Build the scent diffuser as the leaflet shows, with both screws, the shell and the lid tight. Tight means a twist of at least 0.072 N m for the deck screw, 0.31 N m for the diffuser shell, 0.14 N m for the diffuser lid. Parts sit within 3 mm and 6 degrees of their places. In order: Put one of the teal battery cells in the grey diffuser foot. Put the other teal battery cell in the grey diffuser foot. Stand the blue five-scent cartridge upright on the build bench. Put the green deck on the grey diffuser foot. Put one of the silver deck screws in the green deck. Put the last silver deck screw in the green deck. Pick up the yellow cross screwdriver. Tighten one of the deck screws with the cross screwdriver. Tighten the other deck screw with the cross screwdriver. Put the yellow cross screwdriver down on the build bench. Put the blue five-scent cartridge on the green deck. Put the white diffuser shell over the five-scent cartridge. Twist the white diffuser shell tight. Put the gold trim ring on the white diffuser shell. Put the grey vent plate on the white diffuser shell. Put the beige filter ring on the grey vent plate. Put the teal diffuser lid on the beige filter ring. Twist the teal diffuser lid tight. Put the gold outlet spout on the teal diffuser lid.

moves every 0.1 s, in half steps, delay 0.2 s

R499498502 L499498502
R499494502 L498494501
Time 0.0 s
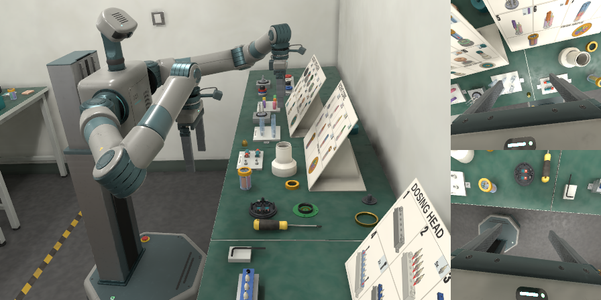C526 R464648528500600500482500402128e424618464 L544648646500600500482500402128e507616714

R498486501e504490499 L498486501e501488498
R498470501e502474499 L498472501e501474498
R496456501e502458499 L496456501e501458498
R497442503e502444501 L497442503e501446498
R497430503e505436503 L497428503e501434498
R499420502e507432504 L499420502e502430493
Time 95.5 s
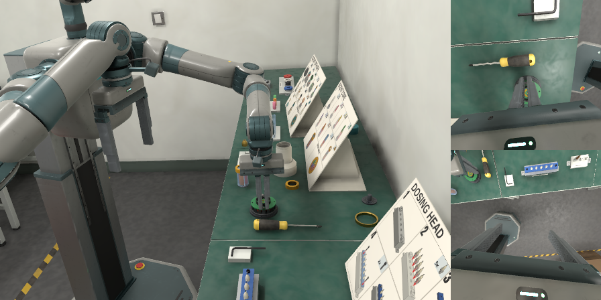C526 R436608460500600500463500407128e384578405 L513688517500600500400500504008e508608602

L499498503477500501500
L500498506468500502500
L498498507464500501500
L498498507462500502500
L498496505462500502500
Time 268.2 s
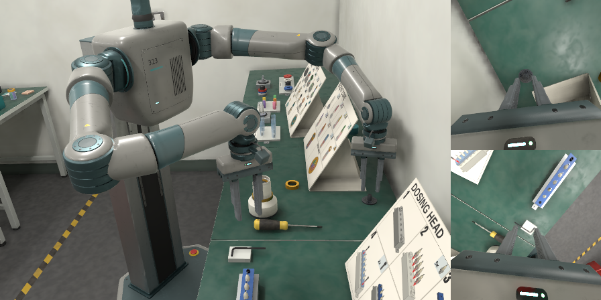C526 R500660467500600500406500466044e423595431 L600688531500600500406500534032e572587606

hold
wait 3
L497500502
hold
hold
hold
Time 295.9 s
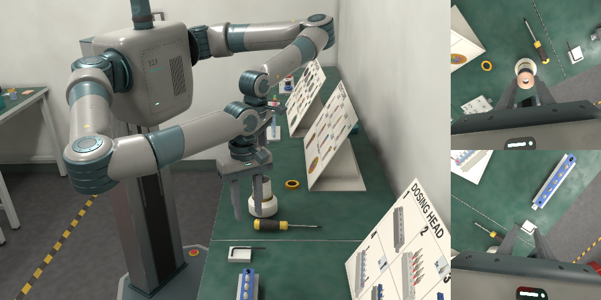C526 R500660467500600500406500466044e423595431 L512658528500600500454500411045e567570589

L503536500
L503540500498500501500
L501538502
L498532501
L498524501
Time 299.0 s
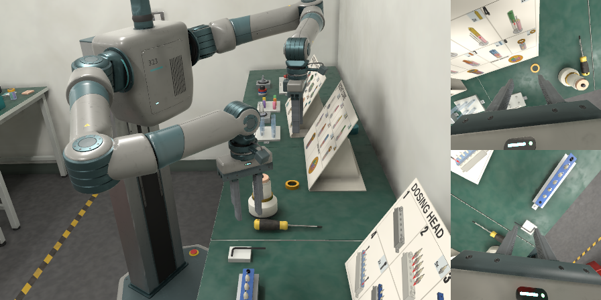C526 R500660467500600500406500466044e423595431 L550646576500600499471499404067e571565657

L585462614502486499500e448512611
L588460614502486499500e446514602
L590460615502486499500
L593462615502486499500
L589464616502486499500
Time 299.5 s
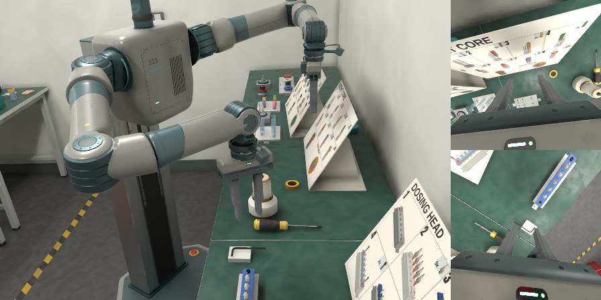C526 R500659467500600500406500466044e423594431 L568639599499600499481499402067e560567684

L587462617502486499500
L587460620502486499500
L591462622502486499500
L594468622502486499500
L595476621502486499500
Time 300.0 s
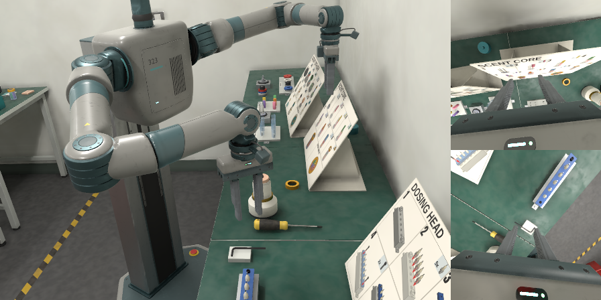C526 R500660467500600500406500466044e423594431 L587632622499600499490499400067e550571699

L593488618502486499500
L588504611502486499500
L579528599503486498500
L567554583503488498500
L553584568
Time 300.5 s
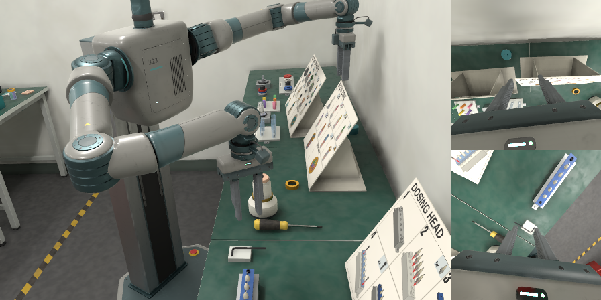C526 R500660467500600500406500466044e423594431 L606628646499600499500499400067e545573705

L541610555502494496500
L532628546
L527638540500496497500
Re503504500 L525642536500496497500e518512481
L527644532502496499500
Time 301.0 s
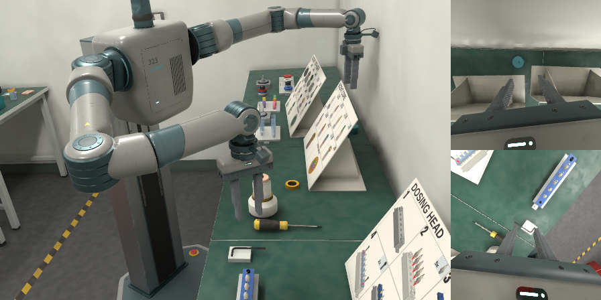C526 R500660467500600500406500466044e423594431 L616645660499600499506499400067e544576705

L524630529500496497500
L521608524500496497500
L512578519
L504548509
hold
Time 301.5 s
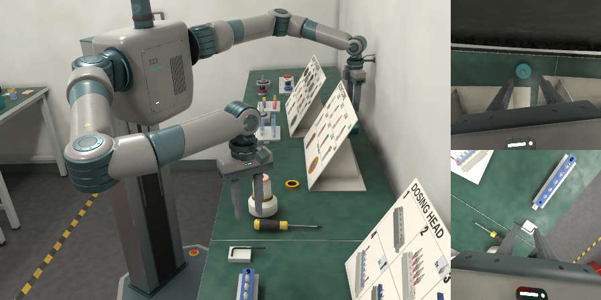C526 R500660467500600500406500466044e423595431 L622672667499600500509500400067e548579701

L498508501
hold
hold
hold
hold
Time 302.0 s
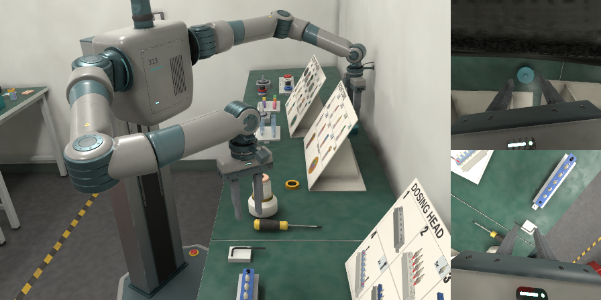C526 R500659467500600500406500466044e423595431 L623679668500600499509500400067e549580700

hold
L496496498
L495496496
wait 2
L496496498
hold
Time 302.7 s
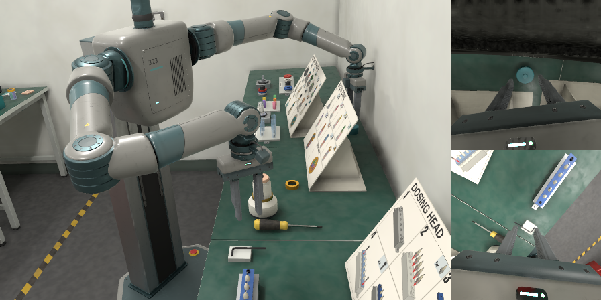C526 R500660467500600500406500466044e423595431 L623679668500600500509500400067e549580700

hold
L497504500
L497514500
L496532501
L494548502
L496564501
L497570502e524514469
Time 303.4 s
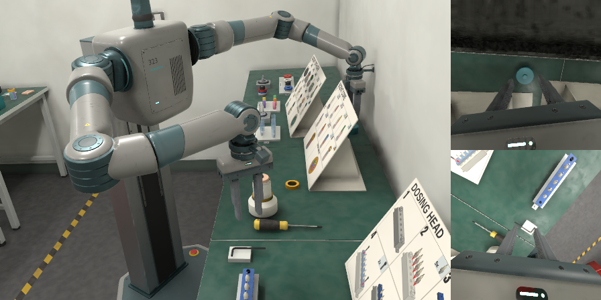C526 R500660467500600500406500466044e423595431 L622682668500600500509500400067e550581699

L498566501
L500554500
L499536498502500499500
L497518500
L497506500
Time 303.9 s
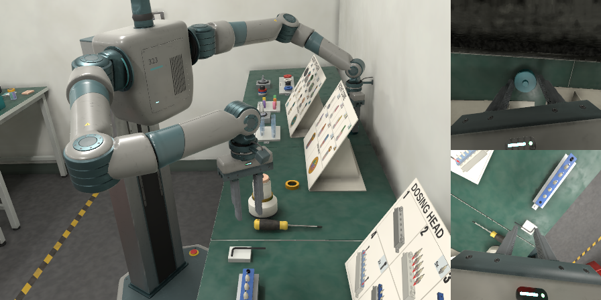C526 R500660467500600500406500466044e423595431 L622696668499600500509500400067e554584694

hold
hold
hold
L497496500500500500460
L497496500500500500460
L497496500500500500460
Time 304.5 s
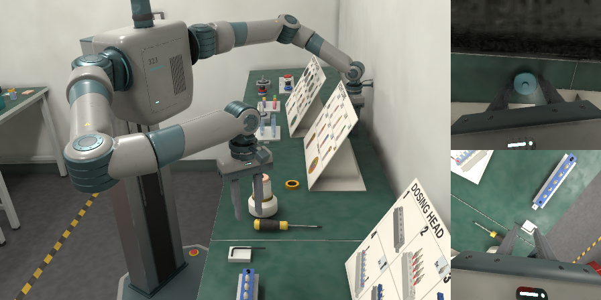C526 R500660467500600500406500466044e423595431 L622697668500600500509500400067e554585694

L497496500500500500490
L497494500500500500490
L497488500499500498490
L498474501
L497452500
L496436498500500500500
L496424498
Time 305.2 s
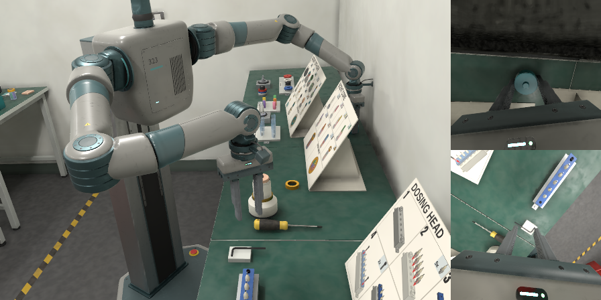C526 R500660467500600500406500466044e423595431 L623696668500600500509500400058e553584695

L497432500
L498448501
L497468500
L497484500
hold
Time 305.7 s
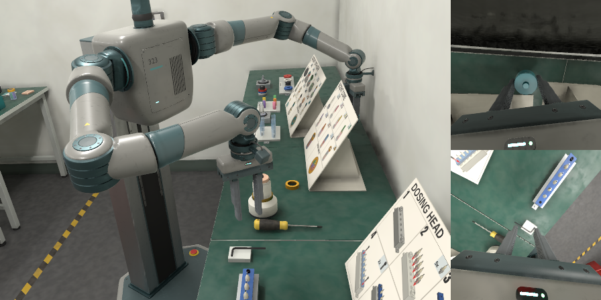C526 R500659467500600500406500466044e423595431 L622683668500600500509500400058e550581699

hold
L496488501
L493474498
L491444494
L489414488
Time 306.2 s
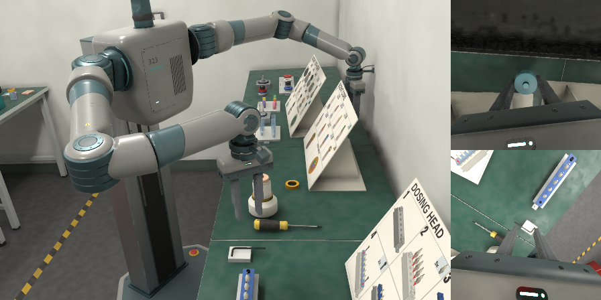C526 R500660467500600500406500466044e423595431 L622681668500600500509500400058e549581700

L482386483
L477368480
L478358477
L481354474
L481352474
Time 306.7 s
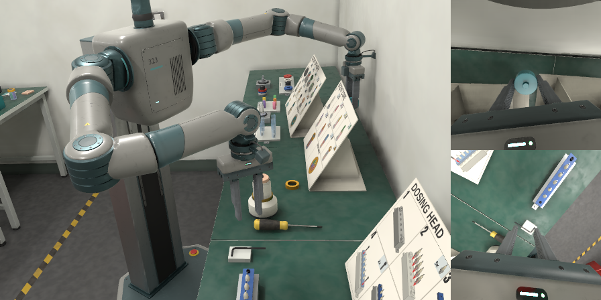C526 R500660467500600500406500466044e423595431 L620662665500600500509500400058e546578704

L478352474
L470364467
L464384455
L450414433
Re502500499 L439442411e517478482
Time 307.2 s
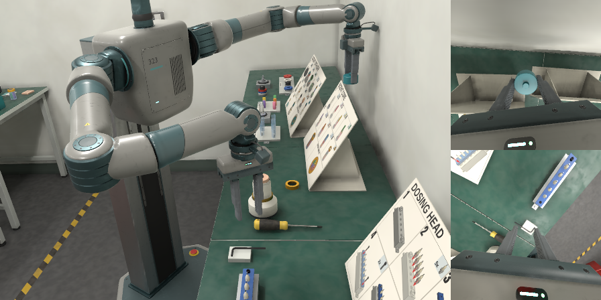C526 R500660467500600500406500466044e423595431 L616634660500600500509500400058e544575706

L428466394
L422480381
L417490375
L417498375
L416508373
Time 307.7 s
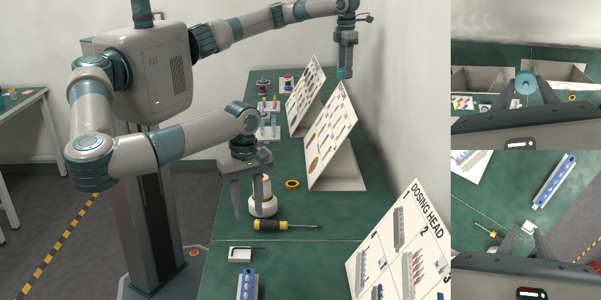C526 R500660467500600500406500466044e423595431 L604625641501600501509500400058e546572703

L416518373e541478447
L415532376e543478441
L418544379e543480438
L418556384
L417564385
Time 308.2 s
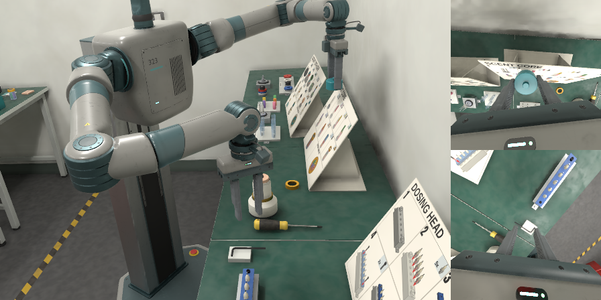C526 R500660467500600500406500466044e423594431 L588628616501600501509501400058e553568695

L416570388
L417572392
L418572394e550502400
L421570394e549504391
L420568393e546508378
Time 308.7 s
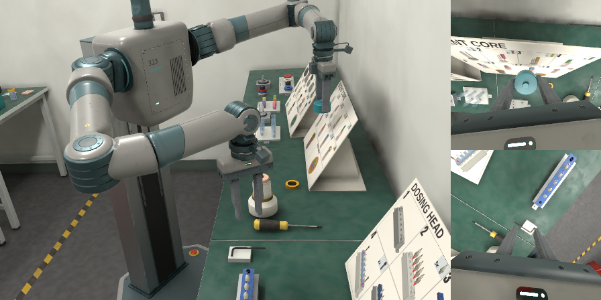C526 R500660467500600500406500466044e423595431 L573641594500600501509501400058e562566679

L421564394e542514376
L435554409
L450542430
L467528455
L481516474
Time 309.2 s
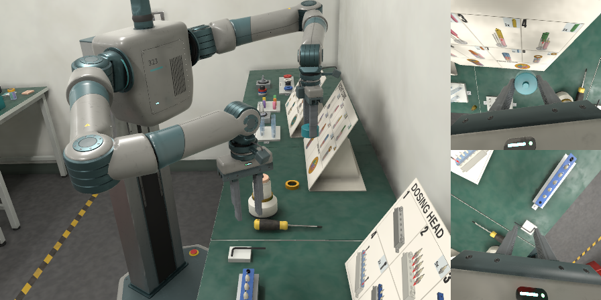C526 R500660467500600500406500466044e423595431 L558655572500600501509501400058e572568654

hold
hold
hold
hold
hold
hold
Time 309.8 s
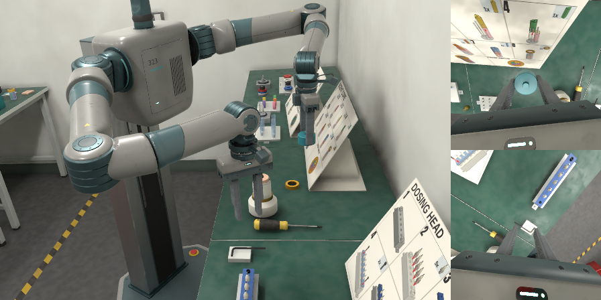C526 R500660467500600500406500466044e423595431 L555657569500600500509500400058e573570650

L500498503
hold
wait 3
B496494505
B488484514
B479473525
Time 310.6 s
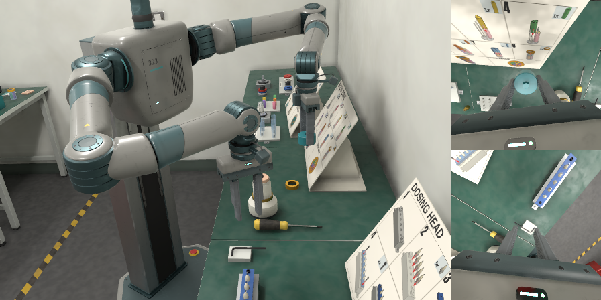C526 R500660467500600500406500466044e423595431 L556657569500600500509500400058e573570650

B473463532
B468456538
B465452542
B464451543
B466453541
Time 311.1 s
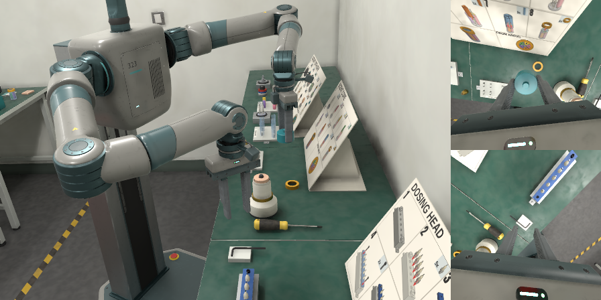C526 R492659470500600500410500456044e419594426 L535657578500600500521500402058e548569659

B470458537
B475465531
B481474523
B489486513
hold
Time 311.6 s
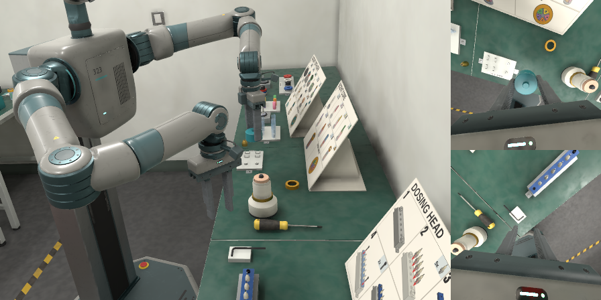C526 R481659472500600500417501444044e416595418 L510657584500600500534500406058e509570667

hold
hold
hold
hold
hold
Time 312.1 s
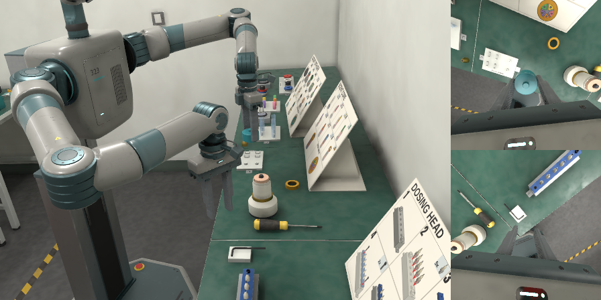C526 R482660473500600500418500442044e416595417 L508658586499600500535500406058e503570668

hold
hold
hold
hold
hold
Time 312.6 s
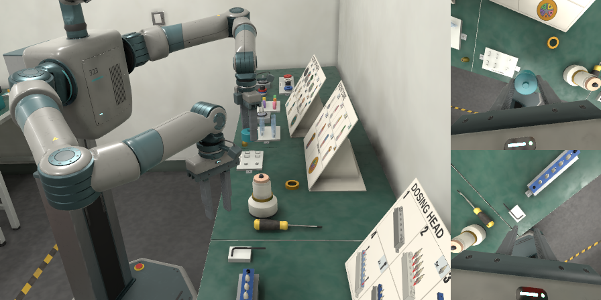C526 R481660472500600500418500442044e416595417 L508657585500600500535500406058e503570668

L497498493
L497498482500498500500
L501498459500494500500
L504498434500490500500
L508498406500488500500
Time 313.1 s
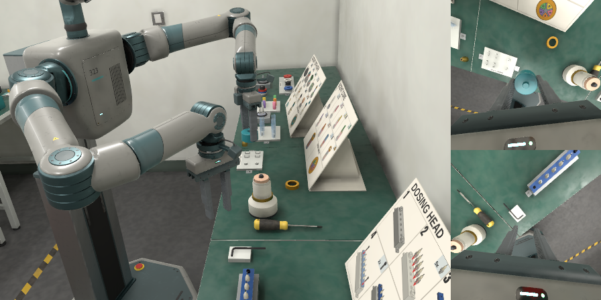C526 R481660472500600500418500442044e416595417 L507657584500600500536500407058e504570667

L510498389500486500500
L509498376499484498500e536498374
L509498370499484498500e532498367
L509500363499484498500e526502363
L508502362497484499500e519508362
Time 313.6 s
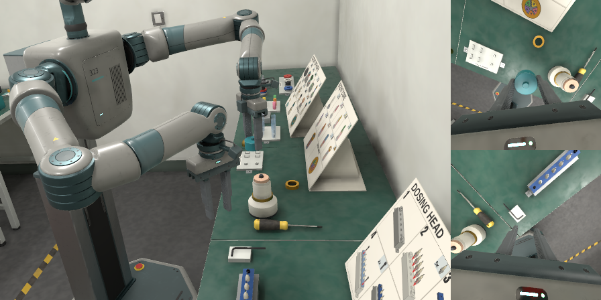C526 R481660472500600500418500442044e416595417 L510657564499600501544501410058e510570649

L508502362497482499500e512510362
L511500369497484499500e505510371
L508498389497486499500
L506500416499490498500
L503498447
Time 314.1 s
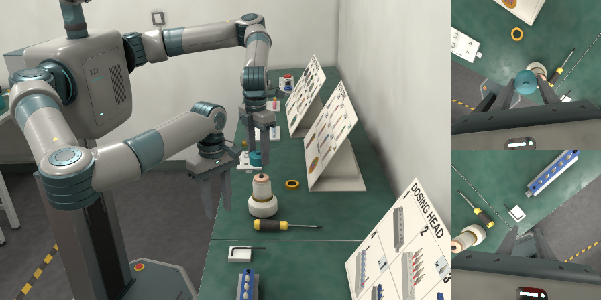C526 R481660472500600500418500442044e416594417 L512658537499600501554501416058e514570622

L500498472
L497498488497498499500
hold
hold
hold
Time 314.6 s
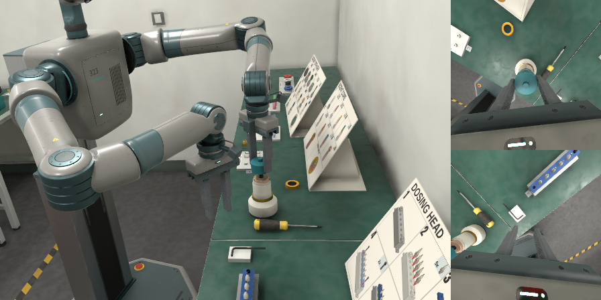C526 R481660472500600500418500442044e416595417 L513658527500600500557500418058e514571610

L499504503
L499510503
L500524504
L499534503
L499540503
L498538501
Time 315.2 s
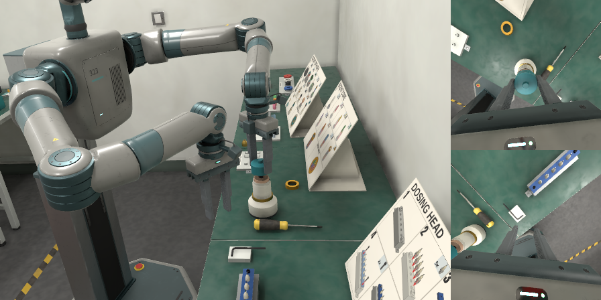C526 R481660472500600500418500442044e416595417 L513660527500600500558500418058e514572611

L498532501500500500500
L496526501
L497518503
hold
hold
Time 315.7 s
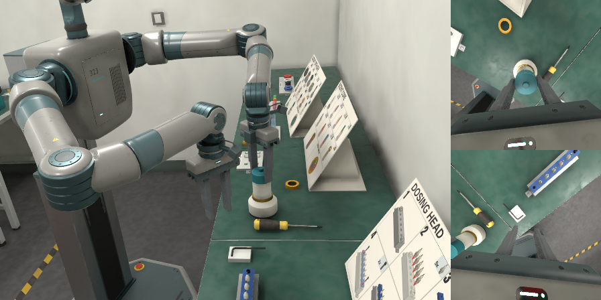C526 R481660472500600500418500442044e416595417 L513667527500600500558500418058e514577610

hold
L498502505
L498492505498498501500
L498472505498488501500e500480506
L498452505500476500500
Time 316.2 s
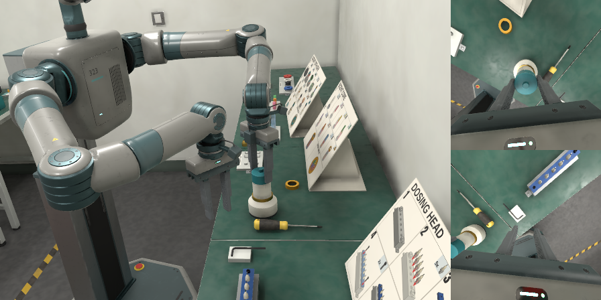C526 R481660472500600500418500442044e416595417 L513667527500600501557500418058e514577609

L497444503500466500500
L496454501500462500500
L498470501500468500500
L499484503500478500500
L500492504500488500500
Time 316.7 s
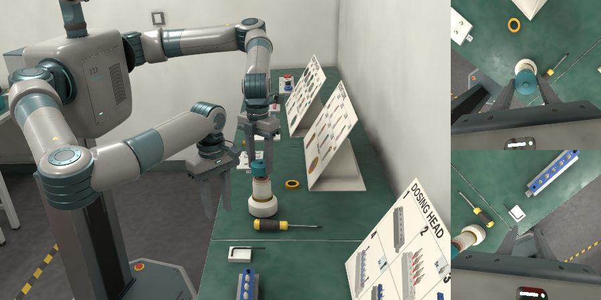C526 R481660472500600500418500442044e416594417 L512659528500600500571500430058e514572611

hold
hold
hold
hold
hold
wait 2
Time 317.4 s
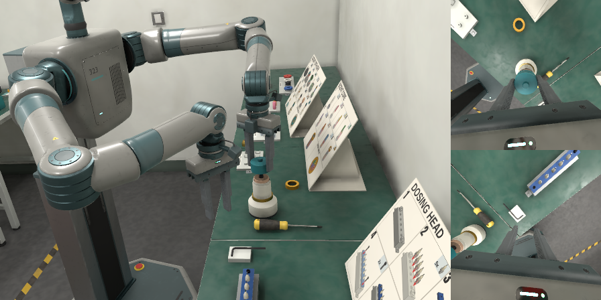C526 R481660472500600500418500442044e416594417 L513658528500600500576500435058e514571611

hold
L499504503
L499512503
L499526503
L501536502
L500540500
L498538501
L498530501
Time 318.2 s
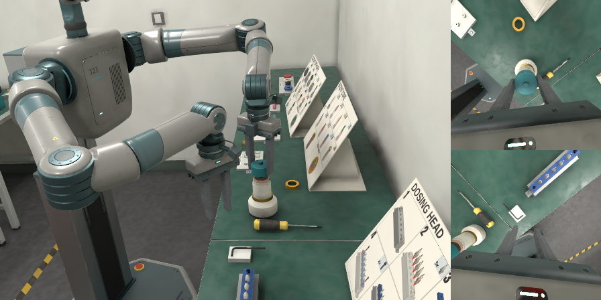C526 R481660472500600500418500442044e416594417 L513661528500600500576500435058e514573611

L496524501
L496516501
hold
hold
hold
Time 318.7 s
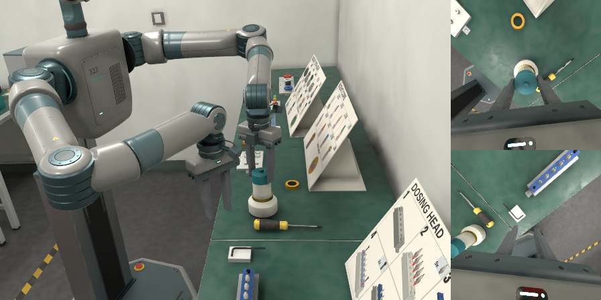C526 R481660472500600500418500442044e416594417 L513668528500600500576500435058e514577610

L498506501
L499508503499506498500
L498510501499544498500e500502494
L500510500499586498500e500502494
L500510500500620500500e500504494
L500510500500636500500e500508496
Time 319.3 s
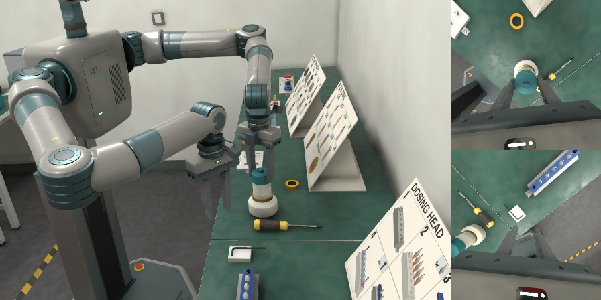C526 R481660472500600500418500442044e416594417 L513668528500600500573500431058e514577610

L499510503499644498500e500508500
L499510503499646498500e500508500
L499510503500646500500e500510500
L499512503500646500500e499510498
L499510503498646501500e500508500
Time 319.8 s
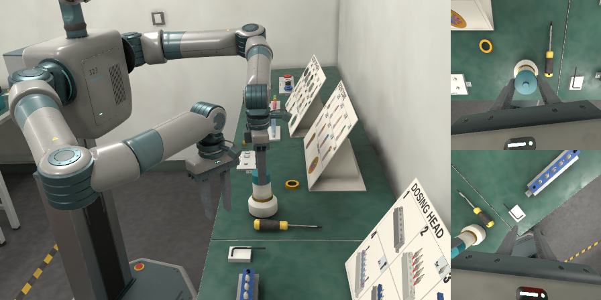C526 R481660472500600500418500442044e416594417 L513668528500600500492500400058e514577609

L499510503498646501500e500508500
L499510503498646501500e501508497
L498510501500646500500e499510498
L499510503500646500500e500510500
L499510503498646501500e500510500
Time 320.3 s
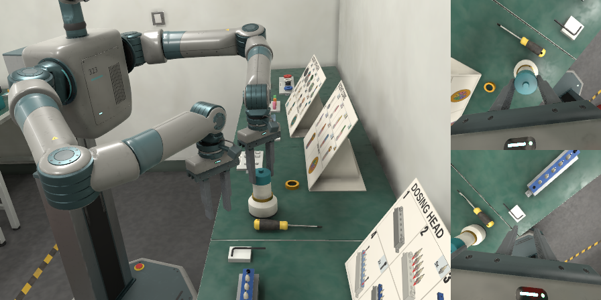C526 R481660472500600500418500442044e416594417 L513668528500600500412500453058e514577609

L499510503498646501500e500510500
L499510503500646500500e500510500
L499510503500646500500e499510498
L499510503500646500500e500510500
L500508504500644500500e501508497
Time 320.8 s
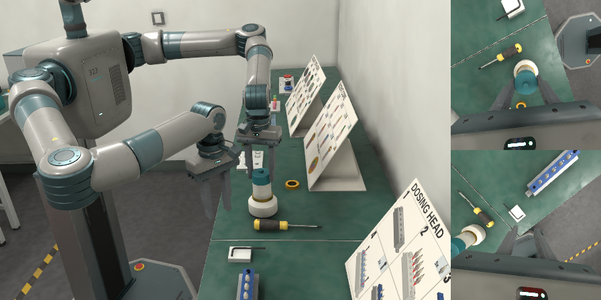C526 R481660472500600500418500442044e416595417 L513668528500600500413500549058e514577609

L500508504500644500500e499508498
L499508503500646500500e501508497
L501508502500646500500e500508496
L501510502500646500500e500508496
L499510503500646500500e500508496
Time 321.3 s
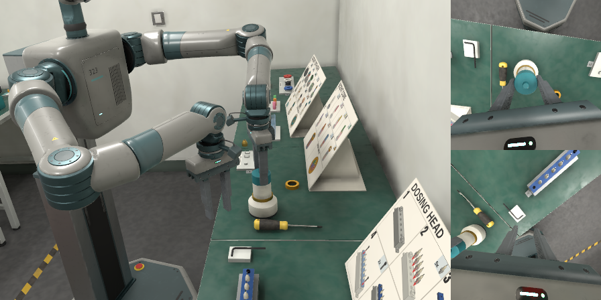C526 R481659472500600500418500442044e416594417 L513668528500600500494500600058e514577610

L499510503500646500500e500508496
L499510503500638500500e500508496
L499504503500602500500
L500500504500558500515
hold
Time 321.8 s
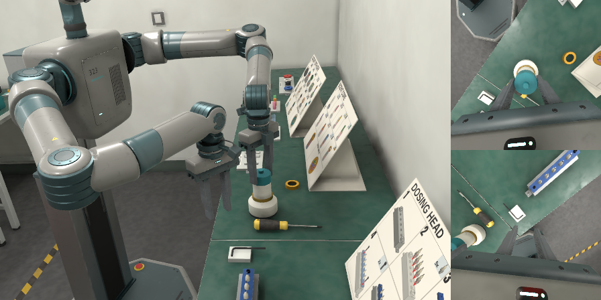C526 R481660472500600500418500442044e416594417 L513668528500600500580500560058e514577610

L499498503
hold
L496494501500494500500
L497496503500458500500
L499498503500414500500
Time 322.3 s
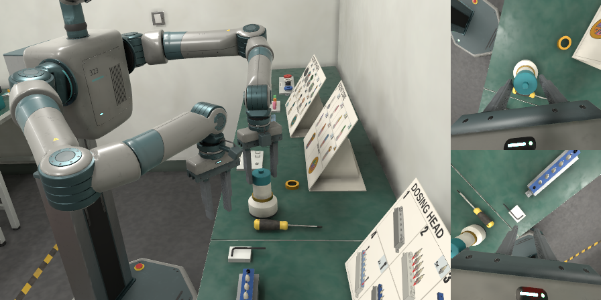C526 R481660472500600500418500442044e416594417 L513668528500600500593500538073e514577610

L499498503500380500500e500504496
L499498503500364500500e499500492
L498498501500360500500e499498492
L498498501500358500500
L498498501500356500500
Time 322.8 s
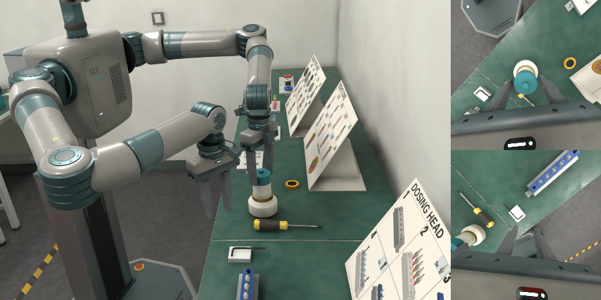C526 R481659472500600500418500442044e416594417 L513668528500600500559500581073e514577610

L499498503500356500500e500502494
L499498503500356500500e500500494
L499498503500356500500e500500494
L499498503500356500500e500502494
L499498503500356500500e500504494
